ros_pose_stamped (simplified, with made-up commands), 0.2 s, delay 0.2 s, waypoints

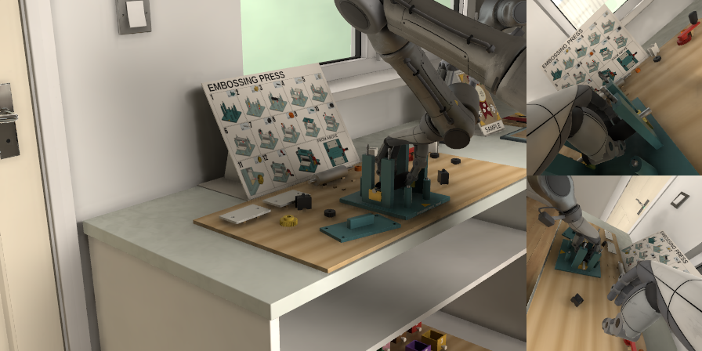R 565 -262 957, 0 0 -100, 50 86 0, 30, tips 15 27 134, 25 74 135, 7 74 135, -11 75 131. L 556 -8 820, 18 4 -98, -98 2 -18, 25, tips 15 -31 134, 25 -71 135, 7 -72 135, -11 -71 131. Base. Camera -283 1229 1281, 69 -67 -29, -70 -71 -3
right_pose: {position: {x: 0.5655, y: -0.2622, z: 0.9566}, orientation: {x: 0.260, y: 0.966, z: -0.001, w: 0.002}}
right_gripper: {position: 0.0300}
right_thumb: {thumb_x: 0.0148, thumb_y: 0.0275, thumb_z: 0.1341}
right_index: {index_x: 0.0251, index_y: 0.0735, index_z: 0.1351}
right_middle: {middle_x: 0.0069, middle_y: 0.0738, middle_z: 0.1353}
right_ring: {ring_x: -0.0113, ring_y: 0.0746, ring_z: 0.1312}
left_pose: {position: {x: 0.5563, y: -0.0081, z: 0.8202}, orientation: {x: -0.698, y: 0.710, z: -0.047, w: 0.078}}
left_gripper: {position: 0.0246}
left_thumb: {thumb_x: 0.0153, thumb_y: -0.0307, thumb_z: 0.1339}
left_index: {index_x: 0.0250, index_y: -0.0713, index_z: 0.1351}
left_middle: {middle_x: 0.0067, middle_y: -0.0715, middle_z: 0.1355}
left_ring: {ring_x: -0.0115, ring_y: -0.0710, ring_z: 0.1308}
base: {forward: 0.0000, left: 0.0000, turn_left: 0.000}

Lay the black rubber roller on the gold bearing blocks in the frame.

right_pose: {position: {x: 0.5658, y: -0.2618, z: 0.9570}, orientation: {x: 0.260, y: 0.966, z: -0.001, w: 0.002}}
right_gripper: {position: 0.0308}
right_thumb: {thumb_x: 0.0146, thumb_y: 0.0272, thumb_z: 0.1341}
right_index: {index_x: 0.0246, index_y: 0.0736, index_z: 0.1351}
right_middle: {middle_x: 0.0069, middle_y: 0.0745, middle_z: 0.1353}
left_pose: {position: {x: 0.5559, y: -0.0083, z: 0.8193}, orientation: {x: -0.699, y: 0.710, z: -0.047, w: 0.079}}
left_gripper: {position: 0.0097}
left_thumb: {thumb_x: 0.0153, thumb_y: -0.0407, thumb_z: 0.1314}
left_index: {index_x: 0.0245, index_y: -0.0664, index_z: 0.1341}
left_middle: {middle_x: 0.0067, middle_y: -0.0691, middle_z: 0.1350}
left_ring: {ring_x: -0.0115, ring_y: -0.0696, ring_z: 0.1304}
base: {forward: 0.0000, left: 0.0001, turn_left: 0.000}
